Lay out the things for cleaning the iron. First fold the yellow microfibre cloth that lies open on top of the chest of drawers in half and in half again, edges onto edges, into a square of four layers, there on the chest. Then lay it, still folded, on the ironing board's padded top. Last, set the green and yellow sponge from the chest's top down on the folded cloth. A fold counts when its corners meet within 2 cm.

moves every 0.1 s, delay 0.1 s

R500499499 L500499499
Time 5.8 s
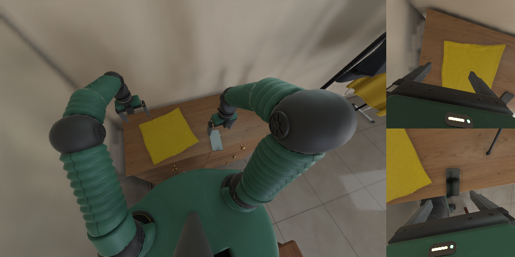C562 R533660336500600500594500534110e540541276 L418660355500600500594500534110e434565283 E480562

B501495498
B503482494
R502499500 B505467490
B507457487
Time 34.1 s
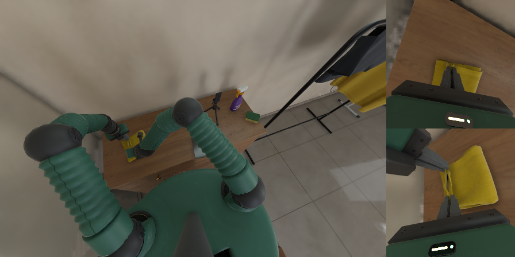C562 R404694316440577521575546547005e495581309 L391695339496599513585497553005e418571280 E480562

R494505494e488504490 L495506494502500497500
R494503494501500498515e489503490 L494504494502500498516
R494500494 L494501493
R494498494 L495499494
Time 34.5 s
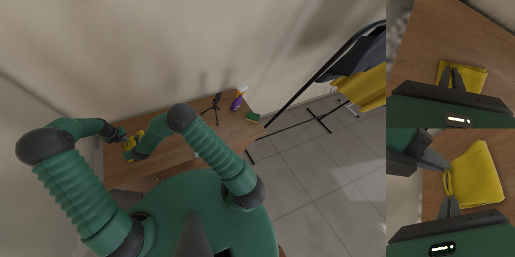C562 R401697314443579522577542548005e490582305 L388698337499599515585493553011e413572278 E480562

R497498497e500506505 L497498496
R500498498e505510513
R501498499500500501522e506508512 L500498499500500500521
R498497497e501505504 L498498498
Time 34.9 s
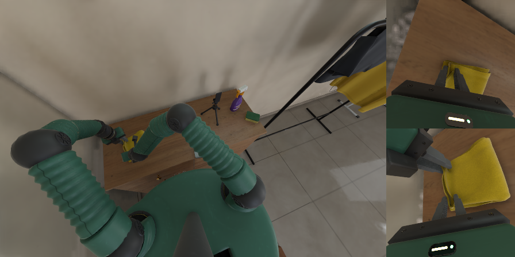C562 R399697313443579522577542548020e490584306 L387698335499599516585492553021e412572278 E480562

R494494495500500500529e496502497 L494497495500500500529
R494493494e495499494 L494497494
R496490496500500500510 L496494496500500500510
R500484499500500502500 L500485499499500501500
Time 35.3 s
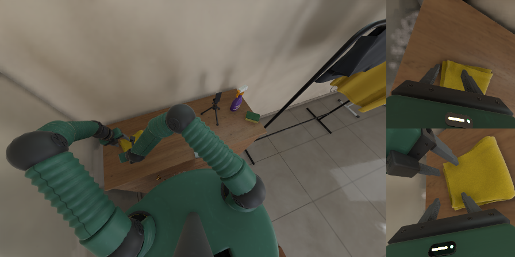C562 R397695311443579522577542548066e490585306 L384698334500599516585492553066e410572276 E480562

R503477501499500503500 L504474502499500502500
R506471503498500503500 L507466502498500503500
R509470503498500503504 L508464502498500504500
R514476502 L505475501
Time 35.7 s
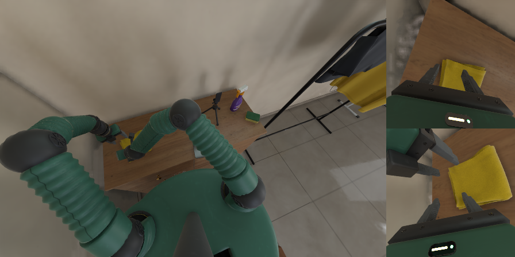C562 R398685311440578521576546547070e493579305 L385687334497599514585495553066e415567274 E480562

R520484503499499500506 L503487499499502500500
R529489503500498498500 L502494498500505498500
R539491503500497497506 L502496497501507498500
R548492503500497497500 L502496496501508498500
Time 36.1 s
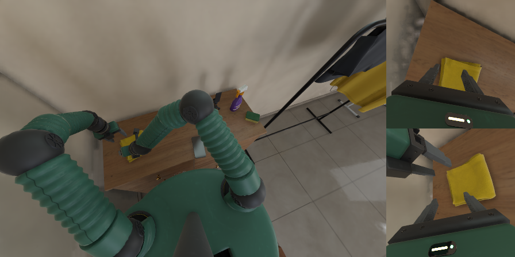C562 R405679313440578519575546548076e501570306 L386682334497599514587496550066e417563272 E480562

R554493503500497496505 L504495496502509498500
R557494505500496496500 L504496497502510497500
R557495506500495496505 L503498497502510497500
R556497507500496495500 L501500498501510497500
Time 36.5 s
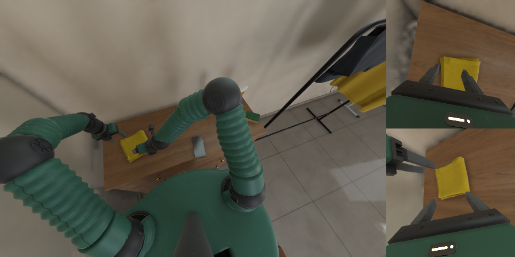C562 R429676315443581516574542553092e516561307 L387681333503599516593491536066e413563269 E480562

R553498508500496495500 L500501499501511497500
R551497510500496496500 L498504500502512497500
R551497511500496496500 L497507500503514496500
R551498512500496496500 L496509501503515496500
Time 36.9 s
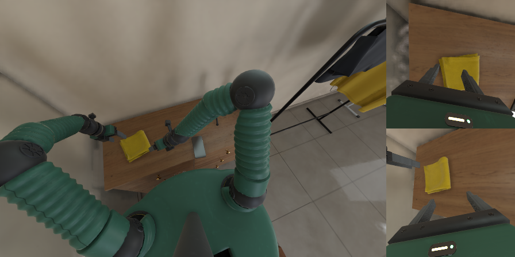C562 R451675319447584514573537557092e531555305 L386683333510598517597486519066e408565267 E480562

R552498512500496495500 L495510501503515496500
R553497513500496495500 L495512501502515496500
R554497514500496496500 L495512500502515496500
R555498514499496496500 L495511500502513497500
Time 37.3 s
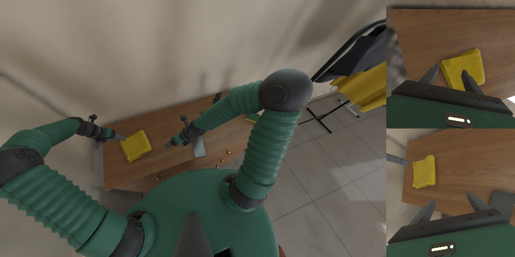C562 R473674325452587511572532562092e545551300 L384688333520596517598480496066e399573266 E480562

R555498514500495495500e518493484 L496510500502511497500
R555497515500495495500 L497508500502509498500
R554497516500496495500 L498505500502507498500
R555498516500496495500
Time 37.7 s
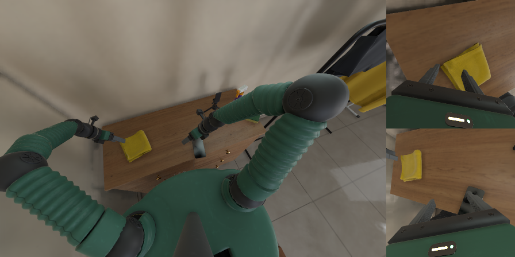C562 R496673331457590508569528566092e556548294 L381693334527595515595476480066e393581266 E480562

R555498516500495495500 L500499500
R555498517500495495500
R554498517500495494500 L501499499
R552499517501495494500
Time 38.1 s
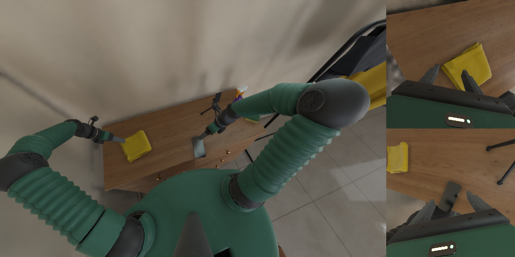C562 R518673338462592505566523571092e561548290 L381693334528595515595476479066e392583267 E480562

R551499517501495494500
R550499517500495495500
R549499518500495495500
R547499518500495494500
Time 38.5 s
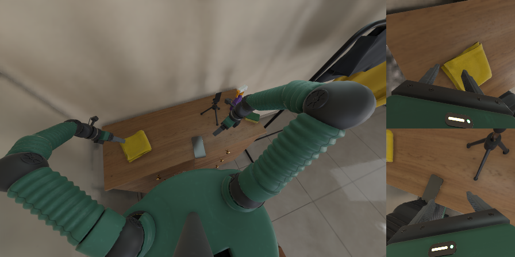C562 R539673345468595503562518576092e566550291 L381693334528595515595476479066e392583266 E480562

R546500518501495494500
R546503521501495494500
R548506523501494493500
R549508526500494493500
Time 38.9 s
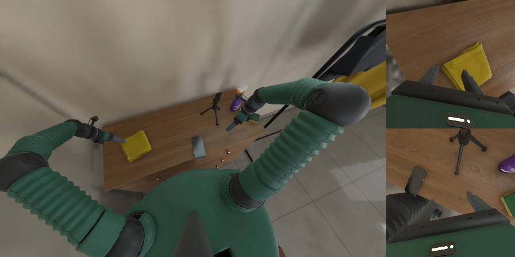C562 R559674354476597501557513581092e572554294 L381693334528595516595476479066e392583266 E480562

R549510528501494493500
R548512529501493492500
R547513529501493492500
R545514529501493493500
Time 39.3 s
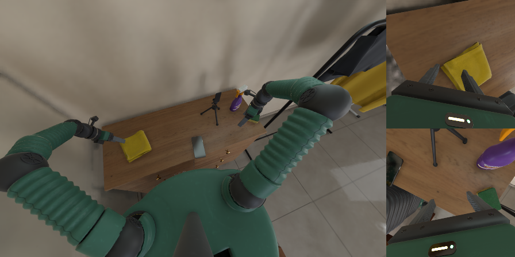C562 R579679366485599500550508586092e577563303 L381693334528595515595476479066e391583266 E480562

R542514529501494493500
R539513527502494493500
R535512524502494493500
R528510521501495494500
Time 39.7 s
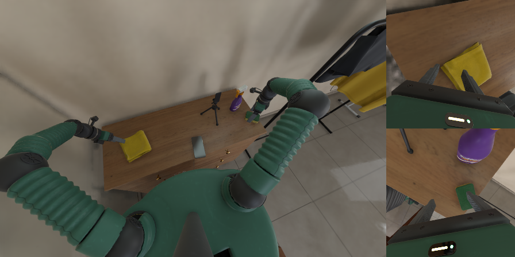C562 R595684376493600499543504590092e582576311 L381693334528595515595476479066e391583266 E480562

R523508517501497495500
R516506512502498497500
R509503507501498498500
R504500503
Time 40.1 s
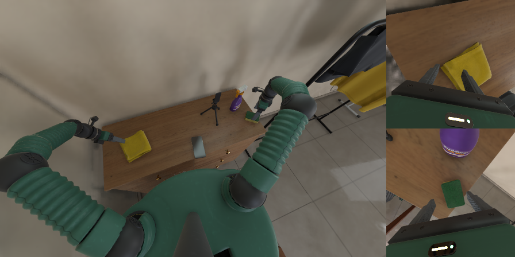C562 R605689384499600500538501592092e583585317 L381693334528595515595476479066e391583266 E480562

hold
hold
hold
hold
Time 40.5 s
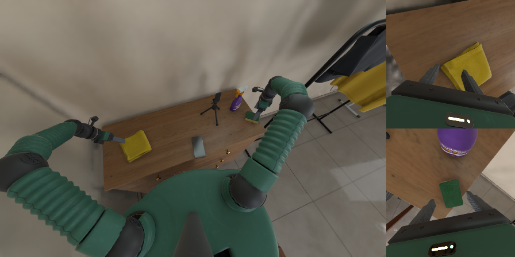C562 R606689384500600500537500593092e583587318 L381693334528595515595476479066e391583266 E480562

hold
R499498498
R498497498
hold
R499498499
hold
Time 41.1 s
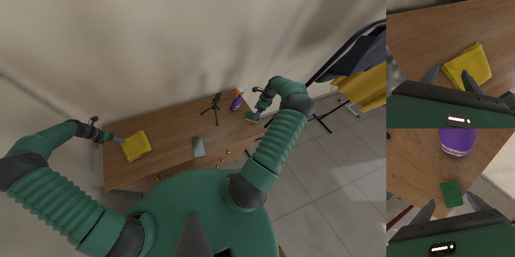C562 R606689384500600500537500593092e583586317 L381693334528595515595476479066e391583266 E480562

hold
R500500499 L500499499499501501500
R500504499501500500497 L500500499
R501511500 L500502500498501501500
R501517500 L500504500496501502500
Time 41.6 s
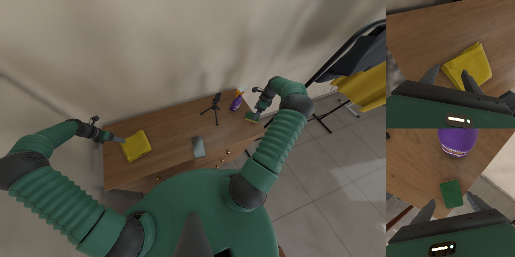C562 R606690385500600500537500593089e583587318 L381693334527595514595476478066e392583267 E480562

R501520500 L501506501495501503500
R501520500 L500507502495501504500
R501518500 L500508501494501504500
R501513500500500499480 L501507501494502504500
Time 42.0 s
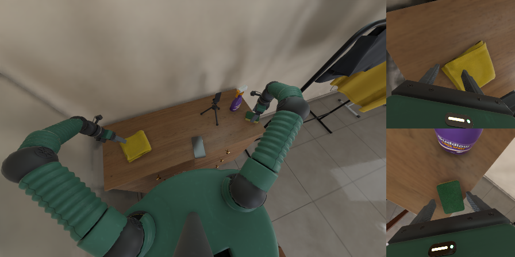C562 R606699385500600500537500593089e584592319 L381696334523597508595479478066e394585271 E480562

R500508499 L500507501495502504500
R499503499501500500468 L500506501495501504500
R500500499 L500505500496501503500
R500499499 L501503500497501502500
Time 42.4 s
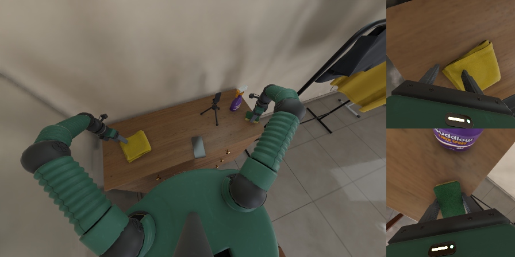C562 R606704385500600500537500593056e584596320 L381700335518598499596482478066e398589277 E480562

R499500498 L500501499
hold
hold
R500499499
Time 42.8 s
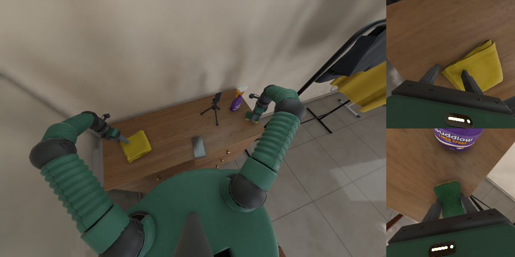C562 R607704385500600501537499593052e584596320 L381701336516599496596483477066e399590279 E480562

L500500499
L500502499
L501504499
L501505499500500499500
L501504498
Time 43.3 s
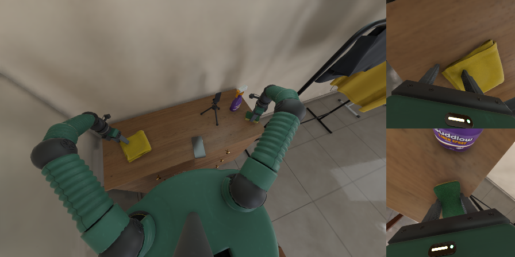C562 R607704385500600501537499593052e584596320 L382703336517599496596483477066e399591280 E480562

L500503498
L501502499
L500502499
hold
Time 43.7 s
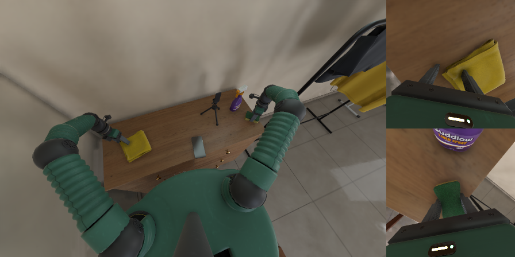C562 R607704385500600501537499593052e584596321 L382704336517598496596482478066e399593280 E480562

hold
L501501498500499500491
R499499499 L503501498500499499500
L504501498500500498486
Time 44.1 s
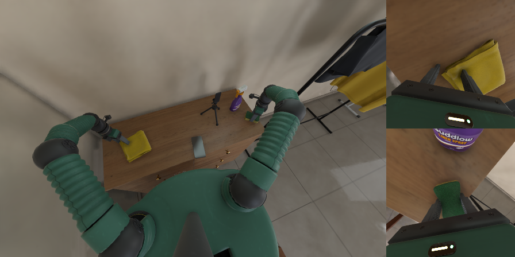C562 R607704385500600501537499593052e584596321 L382704336517598496596482478057e398592280 E480562

L505500498499500497500
L505501498499500497490
L506501497499500496500
L504501497499500496490
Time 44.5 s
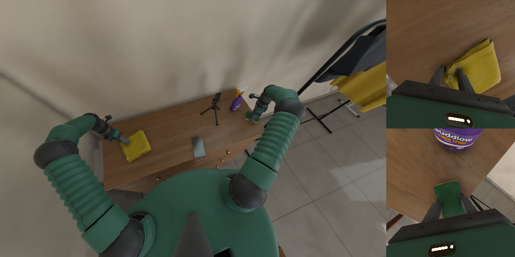C562 R606704385500600501537499593052e584596321 L384704335521598495595478478038e398594280 E480562

L505501498499500495490
L504501498499500495492
L505501498499500496500
L505501498500500498490
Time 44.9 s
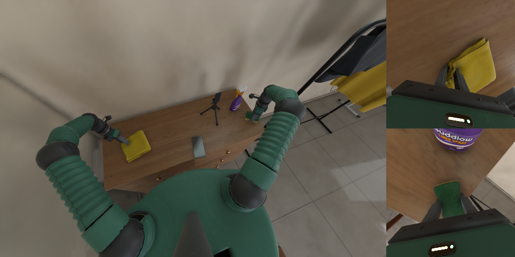C562 R606704385500600501537499593052e584596321 L386704335528596494593471479021e396596280 E480562

L506500497500500499500
L504500497500500500493
L503501498500500500494
L502501498500500500495
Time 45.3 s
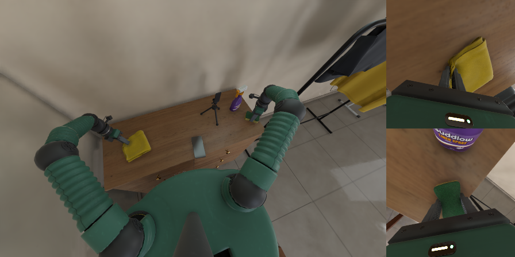C562 R606704385500600501537499593052e584596321 L388704334530595493593470479010e396596280 E480562

L502501498500500499495
hold
hold
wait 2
R500495499 L502497498
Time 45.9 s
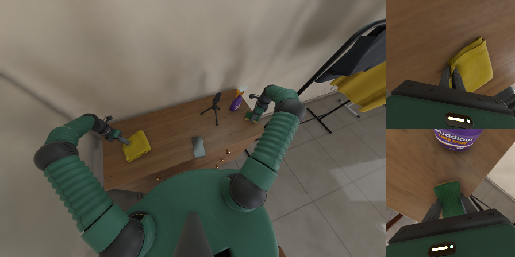C562 R607704385500600501537499593052e584596321 L389704334530595494593469479009e396596279 E480562

R499489499 L504491498
R499482499 L506482498
R499477498499500500500 L506474497500500500500
R500474498 L507471496
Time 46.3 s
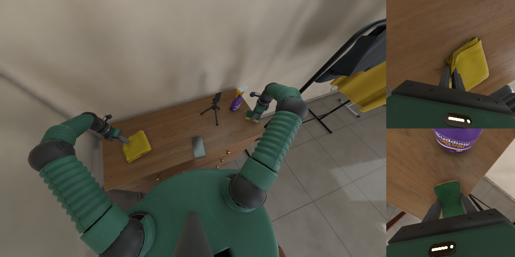C562 R606700385500600501537499593051e584593319 L390700334530595494593469479009e397592278 E480562

R499475499 L507472497
R499479499 L506478498
R499485499 L504485498
L501492498
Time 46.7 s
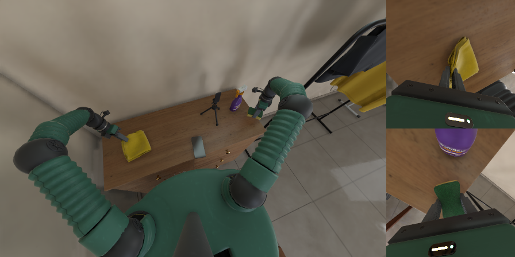C562 R606690385500600500537500593051e583588318 L393689333530595494593470479009e399583276 E480562

hold
R499498498
hold
L500499498
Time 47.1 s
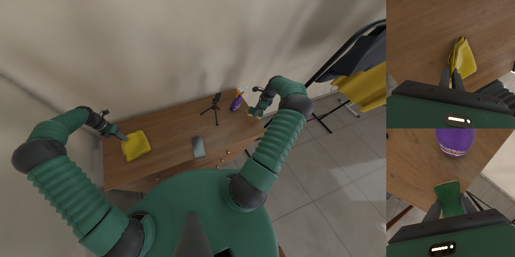C562 R606689385500600500537500593051e583587318 L393688333530595493593469479009e400582275 E480562

hold
hold
hold
R494493493500502500500 L502492499
R486488487500504500500 L506483498500500500500
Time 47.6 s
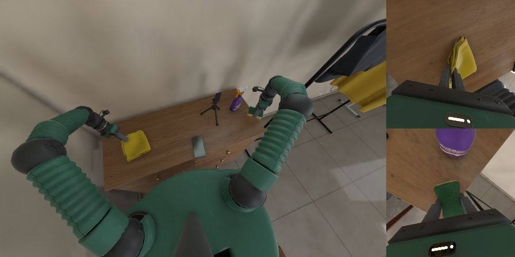C562 R606689385500600500537500593051e583587318 L393688333530595493593469479009e400582275 E480562

R477480478500506500500 L511473497500500501500
R470475471500508500500 L515466496500500501500
R466472468500509500500 L518462495500500501500
R463473468500510500500 L518461494500500501500
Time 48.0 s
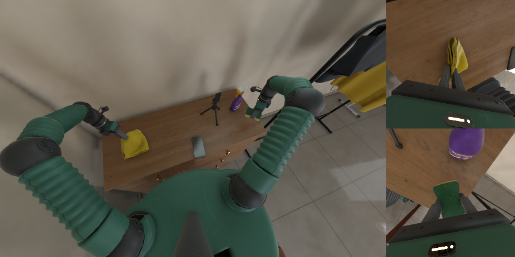C562 R598682377500600500545500589051e579574312 L398678332528596494593471479009e404574272 E480562

R461475468500510501500e480466476 L519461494500501502500
R459477468499510501500e479470476 L519463493500501502500
R458480469499511501500 L518467492500500502500
R456482470499511501500 L517473490500499502500
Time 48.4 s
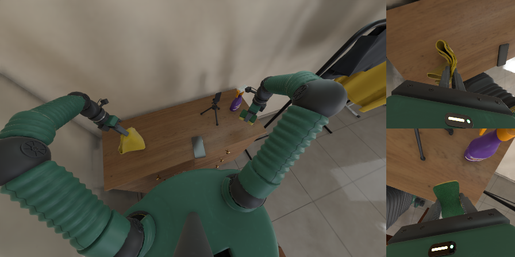C562 R584673366501600501556499583051e569557301 L405664331525597494594474478009e412562267 E480562

R455485471499511501500 L516479487500498503500
R454486472499511500500 L515482484500496503500
R453487472499511500500 L516483480499493504500
R453488472499511501500 L517484478499491504500
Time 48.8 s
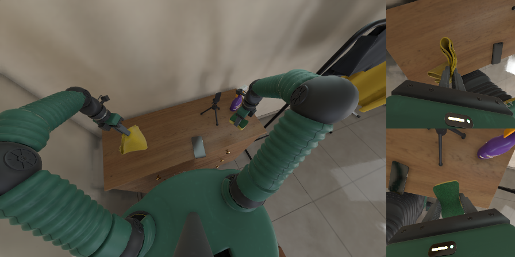C562 R563666352501600501571499571051e558548291 L413652326521598496596479481009e420553260 E480562

R453488472499511501500 L517485476499490504500
R453489473499511501500 L517486475500488505500
R453489473499511501500 L518487474500487505500
R453490473500511501500 L519487472499487505500
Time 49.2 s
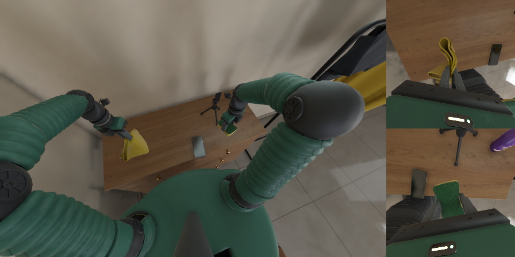C562 R546662342501600500580499560051e547542282 L419647318516599497599484493009e431545250 E480562

R453490473500511501500 L519486471499486506500
R453490474499511501500 L519487470499485506500
R455490475499511501500 L519488471499485505500
R459492477499510501500 L517489473499486505500
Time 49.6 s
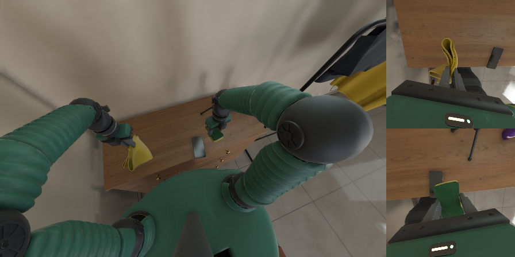C562 R524658330501600501590499544051e541540272 L429642305506600500599494516009e444539237 E480562

R469494483499507501500 L512491479499489504500
R479495489500505501500 L508494486499492502500
R489497495 L505497494
L502499498
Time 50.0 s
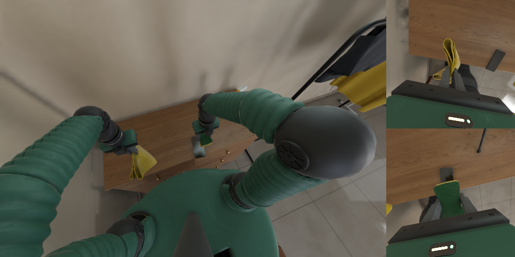C562 R511656324500600500594500534051e538539268 L434638297501600501595499530009e453539227 E480562

R499499500499500500500 L500499499500499500500
hold
L500498499500499501500
hold
